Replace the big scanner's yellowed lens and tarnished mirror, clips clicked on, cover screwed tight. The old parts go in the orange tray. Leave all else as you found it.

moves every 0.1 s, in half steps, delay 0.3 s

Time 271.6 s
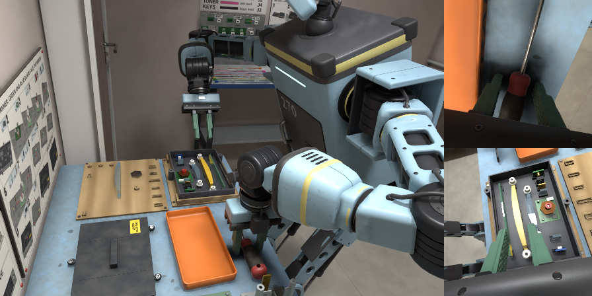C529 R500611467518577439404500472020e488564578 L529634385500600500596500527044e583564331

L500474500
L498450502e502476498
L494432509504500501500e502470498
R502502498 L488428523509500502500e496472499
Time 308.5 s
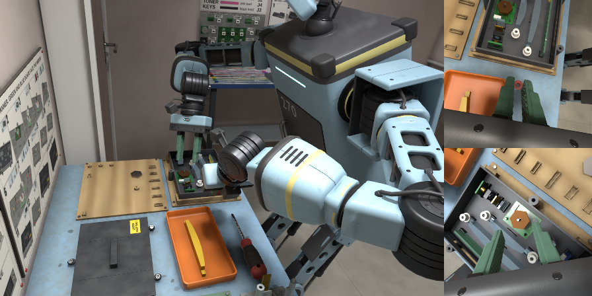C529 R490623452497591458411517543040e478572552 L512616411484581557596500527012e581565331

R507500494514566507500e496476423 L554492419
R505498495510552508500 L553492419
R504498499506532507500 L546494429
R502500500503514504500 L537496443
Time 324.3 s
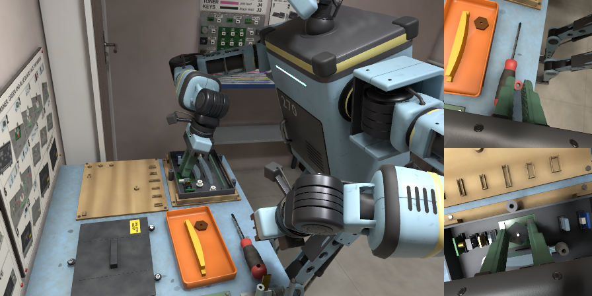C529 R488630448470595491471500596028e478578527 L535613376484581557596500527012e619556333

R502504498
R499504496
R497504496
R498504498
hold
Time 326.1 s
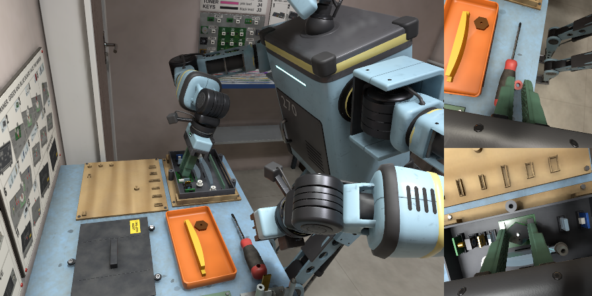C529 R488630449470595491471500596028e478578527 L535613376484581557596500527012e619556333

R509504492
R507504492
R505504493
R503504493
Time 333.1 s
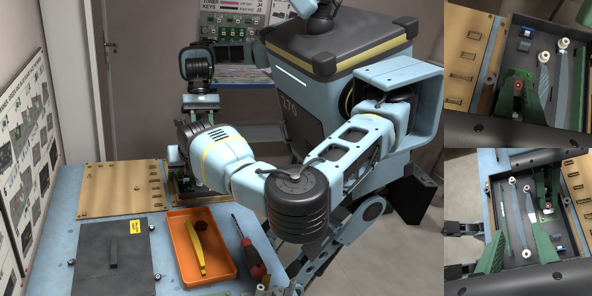C529 R500611467518577439404500472038e490574578 L487627450484580557596500527012e540576355

R462454541495450542500 L500476500
R457450548493442546500 L499456496498500500500
R457446550494436548500 L490448473493500497500
R457446550496434548500 L481456449489500496500
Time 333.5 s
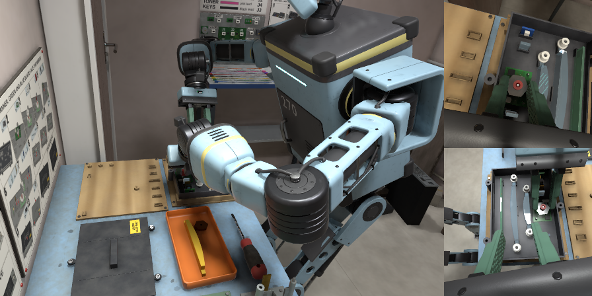C529 R496607471518578440412486455038e491571580 L487626450484580557596500527024e540576355

R455446548496434548500 L472476424483500495500
R455448548496434548500e510474516 L467496411480500494500
R455448548495434546500e509476514 L463504403478500492500
R457448548495434544500e506480509 L463504402476500493500
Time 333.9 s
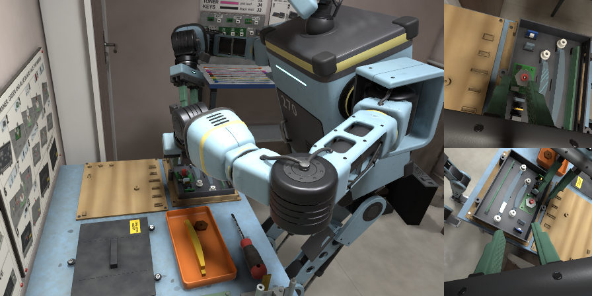C529 R487595481517581444452458423038e494565586 L484616442485584552596500527024e540570353

R464456540496442538500 L463504402476500493500
R474468530498458527500 L467508403476500493500
R485480515499476515500 L465504401476500495500
R495494505 L465504403476500495500e491478506
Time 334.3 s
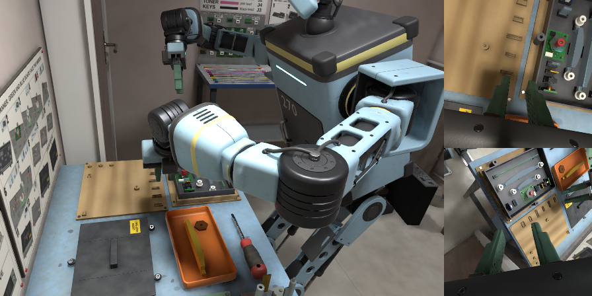C529 R477584491515584449507447415038e496560589 L476617422490592538596500527024e541565351

L463504403476500495500e488478511
L463502402476500493500e486482513
R500502500 L465504401476500493500e483486516
L468504405478500494500
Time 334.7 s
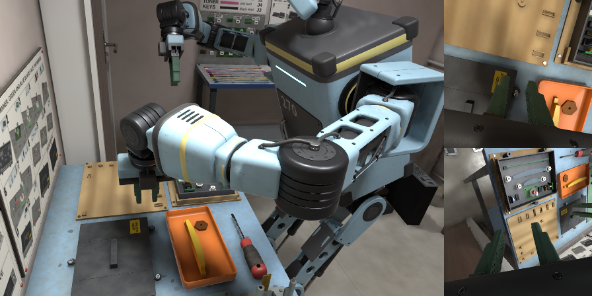C529 R474581495516585450525448418038e496559589 L469618401494597522596500527024e541561351

L471500422481500496500
L479502441485500497500
L488500470491502498500
L496500491
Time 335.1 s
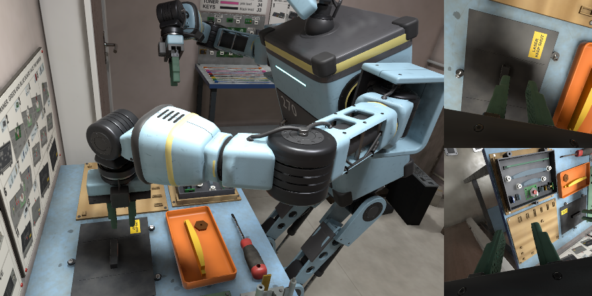C529 R474581495516585450525448418038e496559589 L462618380499600506596500527024e537558354

hold
hold
L498524500500498502504
L498544498
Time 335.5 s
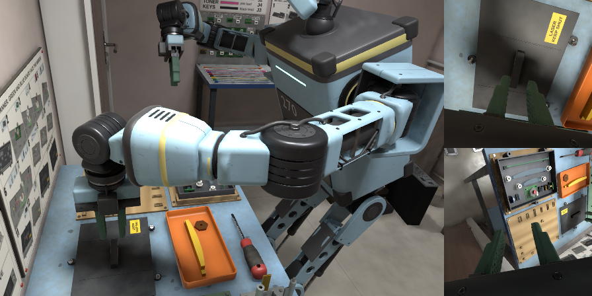C529 R474581495516585450525448418038e496559589 L459618374501600501596499526024e534558357

L498552498
L498544500498500500500
L498538500
L500530500
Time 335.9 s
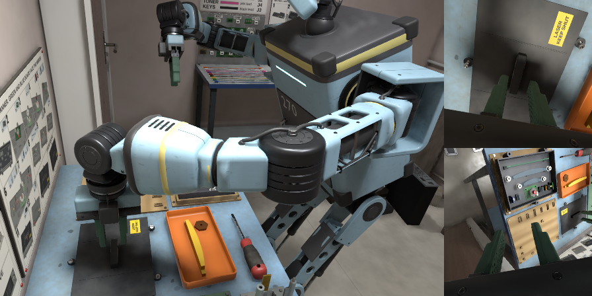C529 R474581495516585450525448418038e496559589 L459624374500600501596500527028e534560357

L500518500
hold
hold
hold
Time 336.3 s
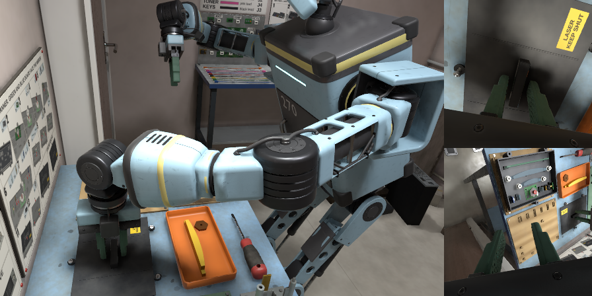C529 R474581495516585450525448418038e496559589 L459632374500600500596500527028e534564358

L500500500500500500472
hold
hold
hold
hold
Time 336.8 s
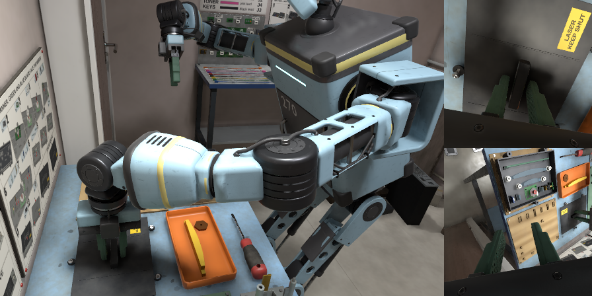C529 R474581495516585450525448418038e496559589 L459632374500600500596500527018e534565358

hold
L500484500
L500466502
L501442504
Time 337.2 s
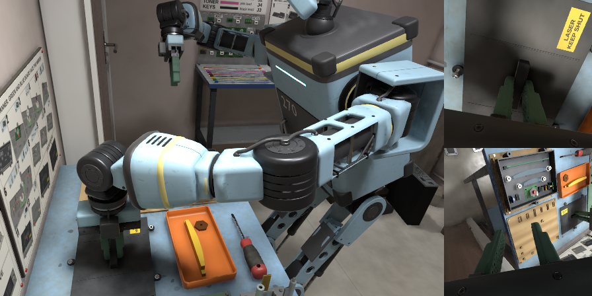C529 R474581495516585450525448418038e496559589 L459632374500600500596500527013e534565358

L506430511
L518442539
L532468567
L540486584
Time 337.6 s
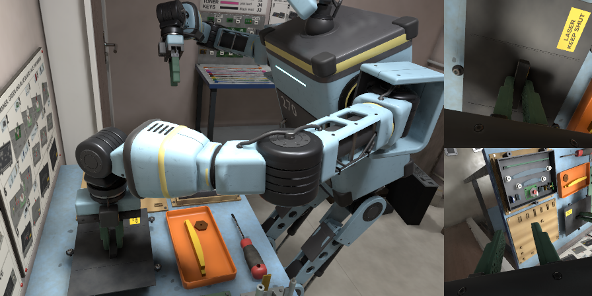C529 R474581495516585450525448418038e496559589 L459624375499600500596501527013e534561358

L543494589
L543498589e495492505
L543500589e493492508
L543500589502500500500e488496513
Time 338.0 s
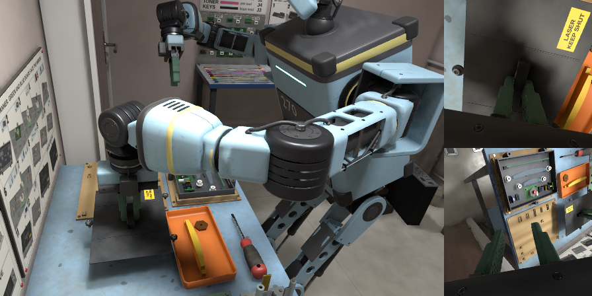C529 R474581495516585450525448418038e496559589 L466617389499600499596501527013e536557355

L544500591e487498515
L542498591
L543498589
L543498587
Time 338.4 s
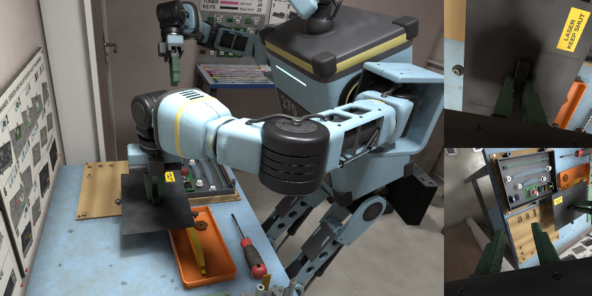C529 R474581495516585450525448418038e496559589 L475617408499600500596501527013e535556357

L543498589
L543500589
L543500587
L541500587
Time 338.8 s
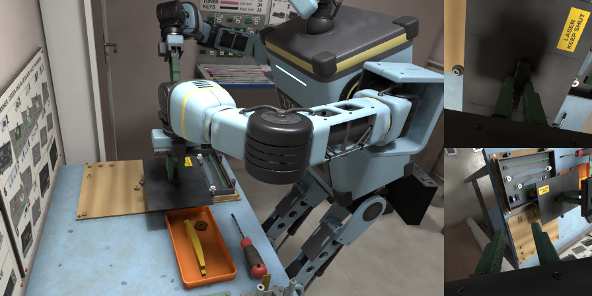C529 R474581495516585450525448418038e496559589 L485617427499600500596501527013e530556363

L540502582
L529514559e480504539
L515526532e488508523
L506520511
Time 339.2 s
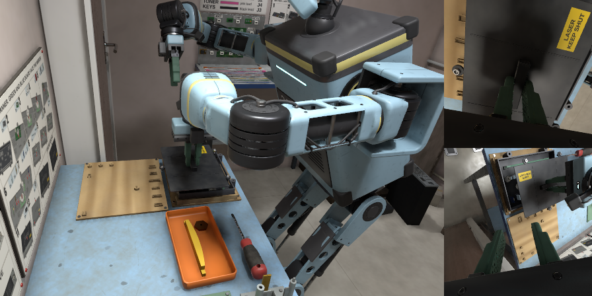C529 R474581495516585450525448418038e496559589 L494617446499600500596501527013e523556373

hold
hold
hold
L500500500
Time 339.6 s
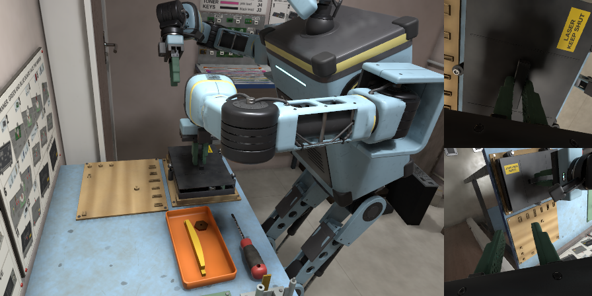C529 R474581495516585450525448418038e496559589 L497621452499600500596501527013e520558379

hold
hold
L502500500
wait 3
L500500500
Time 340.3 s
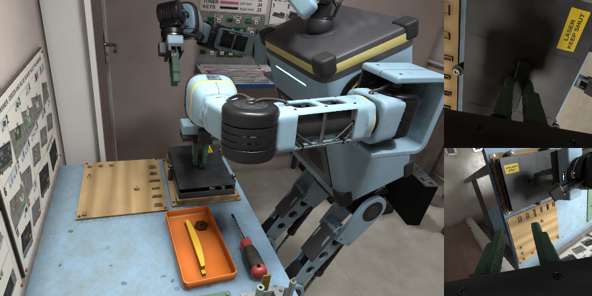C529 R474581495516585450525448418038e496559589 L498622452499600500596501527013e520558379

L500502500
L500504500
L500506500
L500506500
L500506500
L500506498
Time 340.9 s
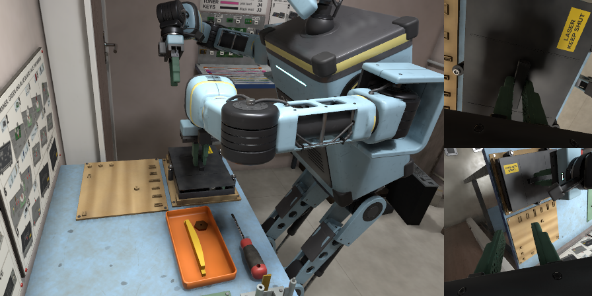C529 R474581495516585450525448418038e496559589 L498622452499600500596501527013e520558378

L500508498
L500508500
hold
hold
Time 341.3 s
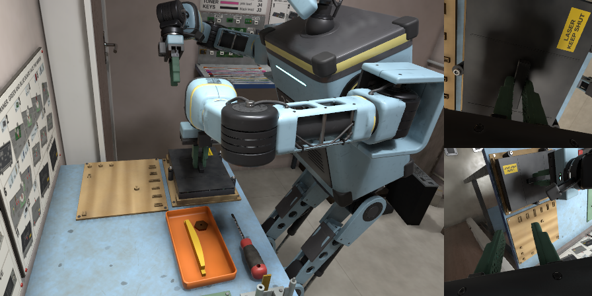C529 R474581495516585450525448418038e496559589 L498624452499600500596501527013e520559378

hold
L500500500500500500500
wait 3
R506490478500500500516 L500500500500500500540
R513480454 L500496500
R519472435 L500472500
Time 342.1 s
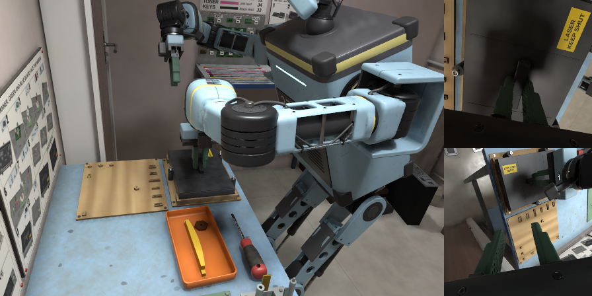C529 R474581495516585450525448418038e496559589 L498625452500600500596501527013e520560379

R523468426 L501448494502498500500
R524466421 L512444471
R525468423e464476436 L525454446
R519472437 L535472423
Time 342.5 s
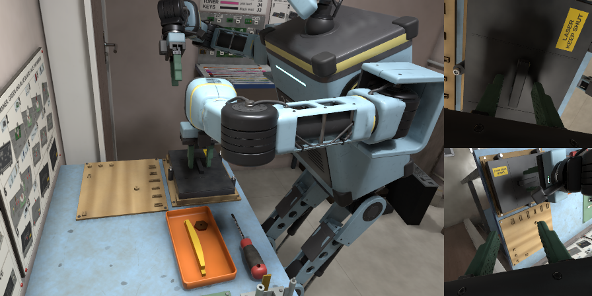C529 R477577486516585450525448418054e491558582 L498622452500600500596501527047e520559379

R515478454 L543488411
R507490476 L546496407
L545494405
R500500500 L544496407e580494424
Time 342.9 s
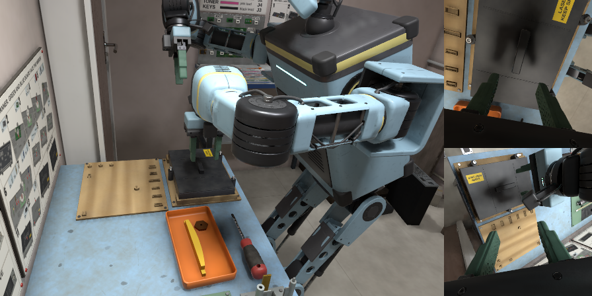C529 R482570471515585450525448418054e483554569 L502612442499600501596500528053e526553368

L544496407e587492428
L544496407
L544496407
L543494405
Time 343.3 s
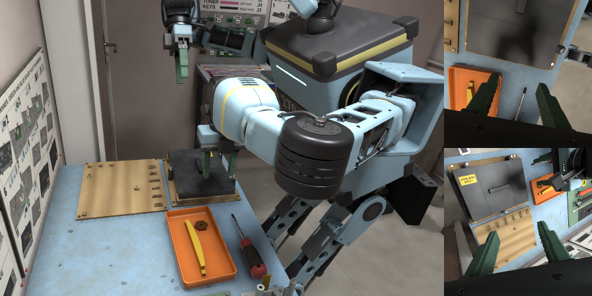C529 R482569468515585450525448418054e482553566 L512612421499600501596501528053e542553350

L544496407
L543510411500502500500
L537526423
L521542455
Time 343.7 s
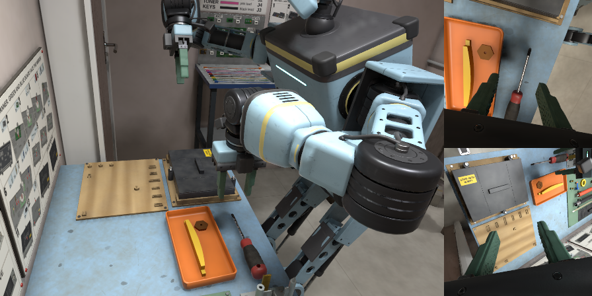C529 R483569468515585450525448418054e482553566 L521611401499600501596500528053e564553336

L507548484498500498500e512510498
L500534498
hold
hold
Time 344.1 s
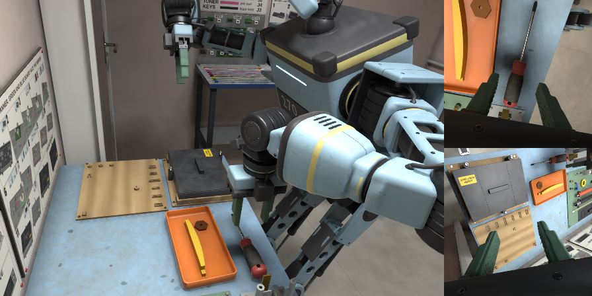C529 R483569467515585450525448418054e482553566 L528615386499600501596500527053e584556331

hold
L502522500500502500493
L505542497
L505548497500502500500
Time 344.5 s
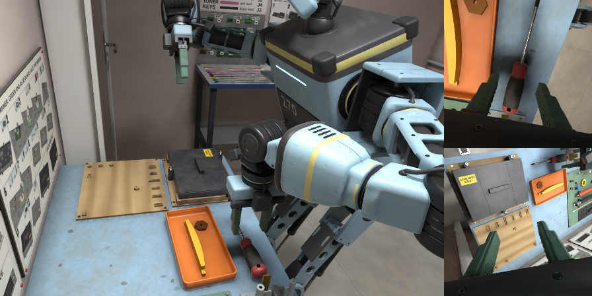C529 R483569468515585450525448418054e482553566 L528620385500600500596500527053e583557331

L502542498
L500538500
L500534502
L500520502
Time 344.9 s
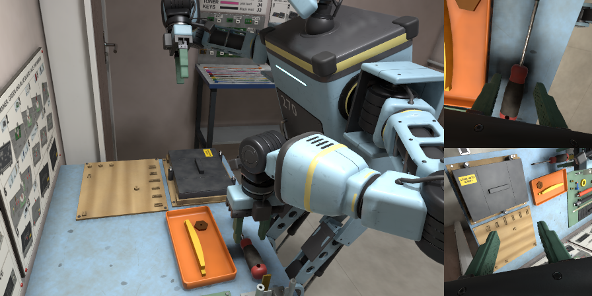C529 R483569468515585450525448418054e482553566 L529627385500600500597500526046e583560331

L500506500
hold
hold
L500500500500500500460
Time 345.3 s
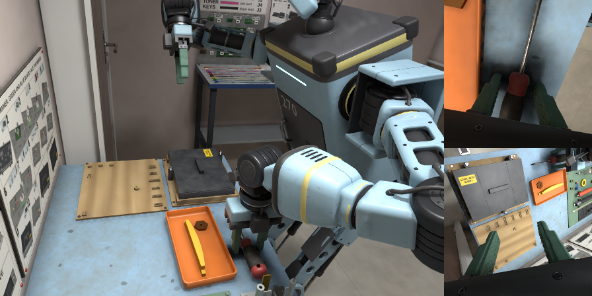C529 R483569468515585450525448418054e482553566 L529633385500600500597500525046e582562331

L500500498500500500460
L500500500500500500462
L500500500
hold
hold
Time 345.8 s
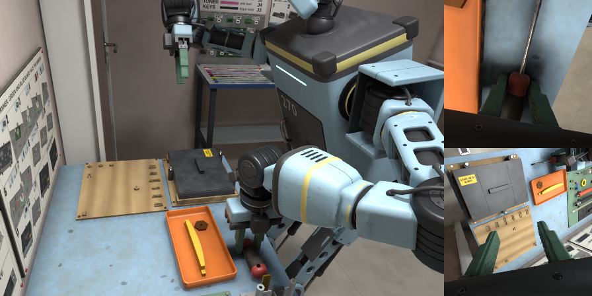C529 R483569468515585450525448418054e482553566 L529633385500600500597500525027e583562331

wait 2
L500470500
L498440500
L495420505502494502500e507466496
L493416514504484501500
L480424533512460499500
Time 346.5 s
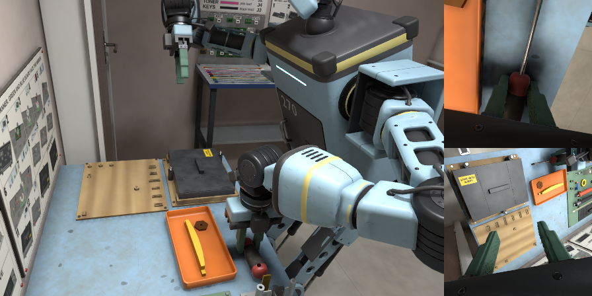C529 R482569468515585450525448418054e482553566 L529631385500600500597500525026e583562331

L468442550518438500500
L461460559524426499500
L460474564526424497500
L461480566527422492500e463494508
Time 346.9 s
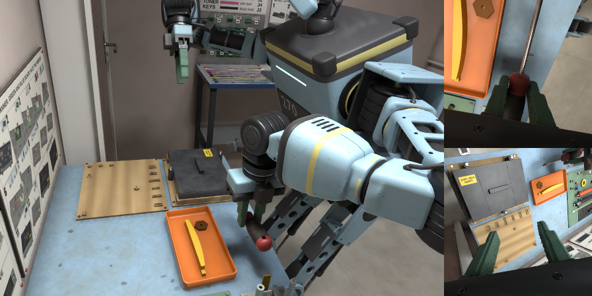C529 R483569468515585450525448418054e482553566 L527614388499600504592499539026e582555331

L460482564529422490500e465494509
L460482564528422486500e465496509
L462482563529424484500e462500514
L460480564531426481500e464502514
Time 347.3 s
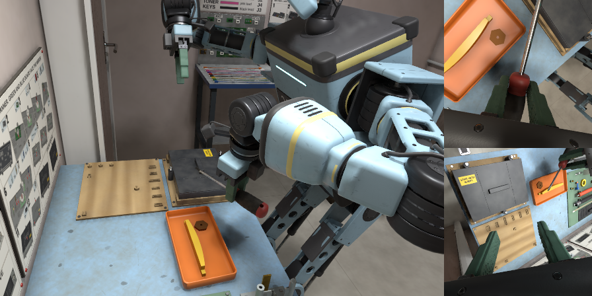C529 R483569468515585450525448418054e481553566 L519608402495598521557486581026e574554333

L460482564532428477500e464504514
L460480564533428473500e463504516
L460480562533428471500e464504516
L462480561534432468500e468504515
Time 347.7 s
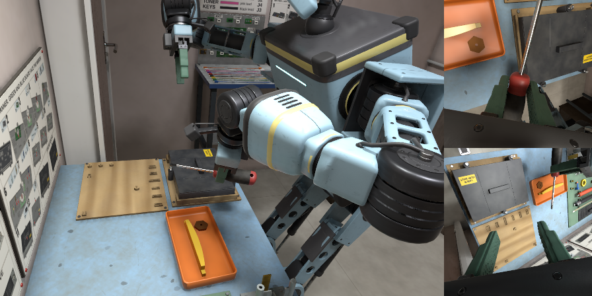C529 R483569468515585450525448418054e482553566 L511604416490592537503463593026e566554336

L462480563536434466500
L462480561535436462500
L462480561536438460500
L460478562538440457500
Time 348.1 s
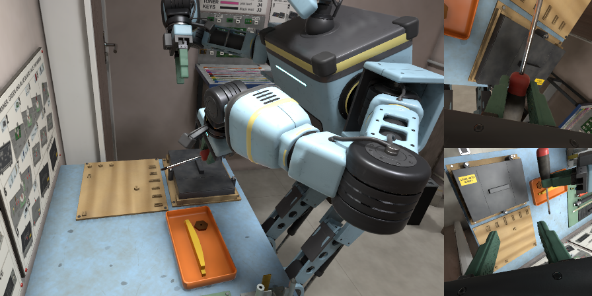C529 R483569468515585450525448418054e482553566 L502599429486584552449448569026e558555339

L460478562538442455500
L462478561539446453500e466502523
L465480558539450451500
L470482549532458457500
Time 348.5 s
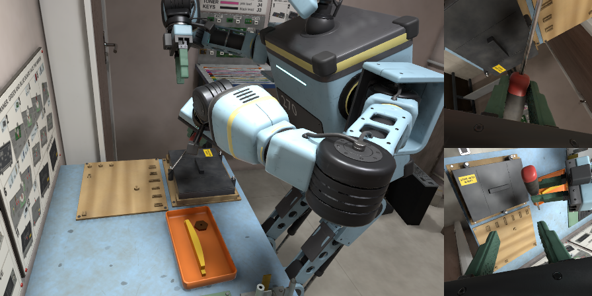C529 R483569468515585450525448418054e482553566 L494595443482573566412458522026e550556344

L477486536524470468500
L488492519515484483500
L495498505
hold
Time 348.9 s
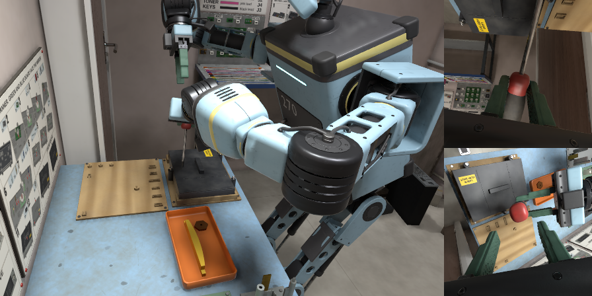C529 R483569468515585450525448418054e482553566 L486591455479561577402491480026e542557349

hold
R498522490
R497544478
R501554473500500502500
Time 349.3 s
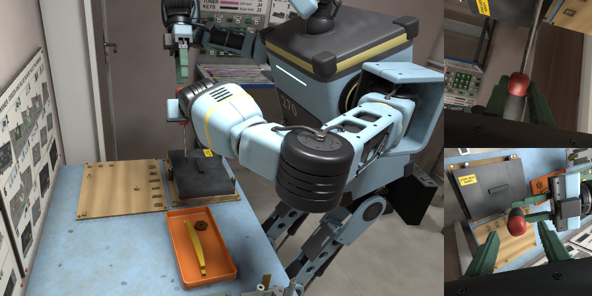C529 R483569468515585450525448418054e482553566 L484590458478557579404500473026e541558351

R501550473
R503546475
R504540479500502500500
R504534481
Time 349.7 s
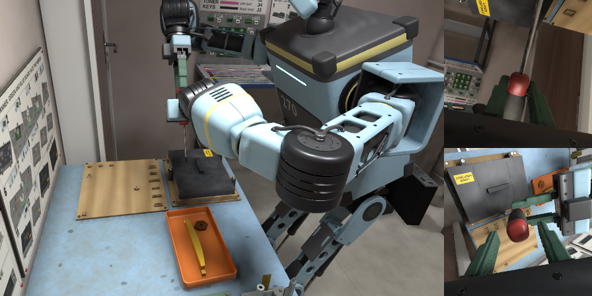C529 R482576464515586450525448418054e481557564 L484590458478558579404500473026e541558351

R504530481
R504518489
R501506496
hold
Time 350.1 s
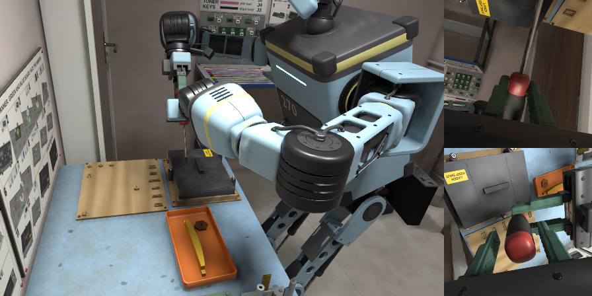C529 R483585459514586450525448418054e480561561 L484590458478558579404500473026e541558351

hold
R500500500500500500460
R500500500500500500460
R500500500500500500460
R500500500500500500464
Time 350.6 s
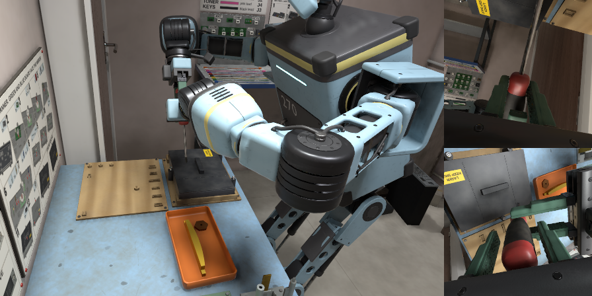C529 R484588458514586450525448418054e479562559 L484590458478558579404500473026e541558351

hold
hold
hold
hold
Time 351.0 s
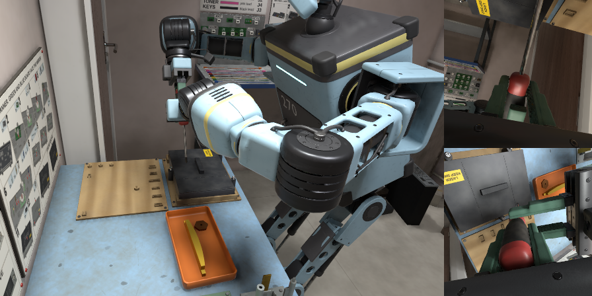C529 R484588457514585450525448418029e479562559 L484590458478558579404500473026e541558351

L500498500500500500524
hold
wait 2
L505492487
L511476465
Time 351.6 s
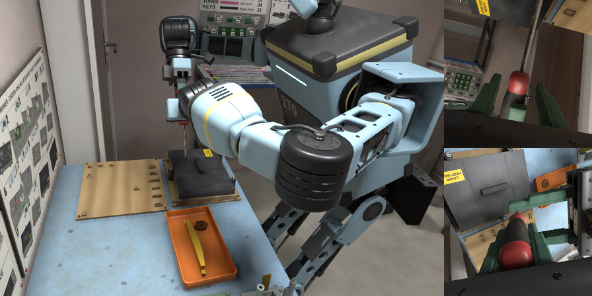C529 R484588458514586450525448418029e479562559 L484590458478558579404500473051e541558351

L517464443497502505500
L522462430492508510500
L526476427484520522500
L527498427473536536500
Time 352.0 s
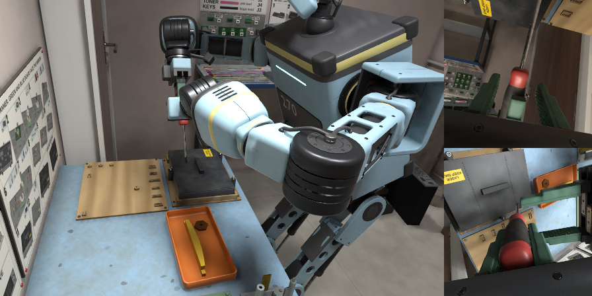C529 R484588458514586450525448418029e479562559 L486587453478558578404499473050e544557348

R499500496503490505500 L531518432465548546500
R498500488510476516500e489478468 L530526437461552549500
R497500478518460527500 L526528439461554547500
R496498472523448532500 L526528441462556543500
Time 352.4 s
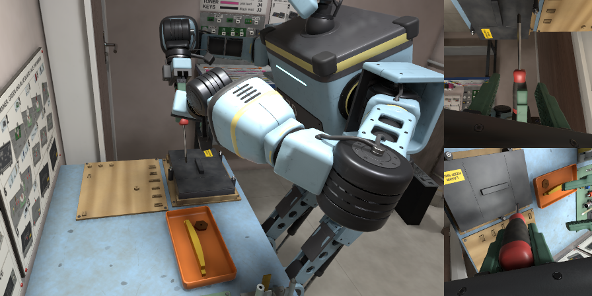C529 R484588457514586450526449418029e479562559 L491583437480565573403476494050e555556341

R496498470525440533500 L528528439464560540500
R496498470527438529500 L528528439465562538500e530496488
R496496470528436525500 L528528441465564536500
R496496470529434522500 L526526441464566534500
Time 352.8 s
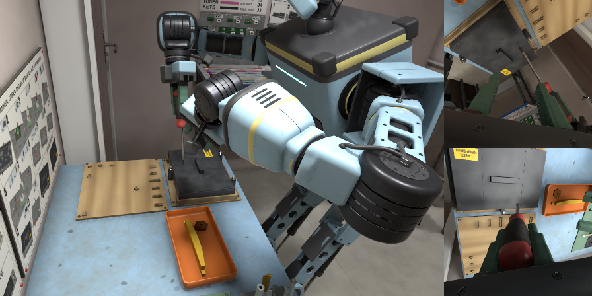C529 R483588453510594467560468427029e476557548 L497589424483577561423450541050e562557337

R497498474528442517500 L526526439466568532500
R498496480523452512500 L528526439467570529500
R498496488514470507500 L528528441468570525500
R499498494507486503500 L528526441470570521500
